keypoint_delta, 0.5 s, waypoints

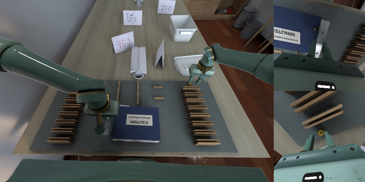R 349 544 433, 0 100 1, -98 0 19, 36. L -122 468 174, 1 100 1, -100 1 6, 21. Base. Head 2 56. Camera 1342, 0 83 56, 100 0 0

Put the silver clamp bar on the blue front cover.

R496517503499501500499501501 L522502500520501498478501500 B500500500
